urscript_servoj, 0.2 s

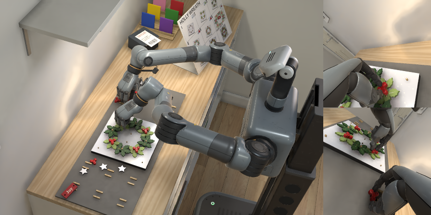R joints 53 52 -45 84 93 -66 -38, 647 -175 27, 0 0 -100, 36 93 0, 12, tips 17 27 123, 25 65 125, 6 44 75, -13 40 67. L joints 101 26 -104 90 71 -86 136, 617 -9 54, 7 2 -100, -68 -73 -6, 0, tips 16 -36 123, 24 -56 125, 6 -45 64, -14 -43 57. Torso joints 554. Base. Camera 242 1154 1486, 12 -67 -73, -96 -26 7
servoj([0.9179, 0.9141, -0.7869, 1.4656, 1.6296, -1.1441, -0.6649]) # right
rq_move(224) # right
set_thumb([0.017, 0.027, 0.123]) # right
set_index([0.025, 0.065, 0.125]) # right
set_middle([0.006, 0.044, 0.075]) # right
set_ring([-0.013, 0.040, 0.067]) # right
servoj([1.7581, 0.4522, -1.8142, 1.5790, 1.2432, -1.5084, 2.3715]) # left
rq_move(255) # left
set_thumb([0.016, -0.036, 0.123]) # left
set_index([0.024, -0.056, 0.125]) # left
set_middle([0.006, -0.045, 0.064]) # left
set_ring([-0.014, -0.043, 0.057]) # left
set_torso([0.554])
set_base([0.000, 0.000, 0.0000])

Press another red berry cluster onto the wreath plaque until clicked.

servoj([0.9190, 0.9112, -0.7875, 1.4591, 1.6305, -1.1447, -0.6686]) # right
rq_move(239) # right
set_thumb([0.017, 0.031, 0.123]) # right
set_index([0.024, 0.059, 0.125]) # right
set_middle([0.006, 0.044, 0.076]) # right
set_ring([-0.013, 0.040, 0.068]) # right
servoj([1.7561, 0.4397, -1.8284, 1.5642, 1.2441, -1.4941, 2.3738]) # left
set_thumb([0.019, -0.045, 0.120]) # left
set_index([0.023, -0.046, 0.121]) # left
set_ring([-0.013, -0.043, 0.057]) # left
set_base([0.000, 0.000, 0.0002])
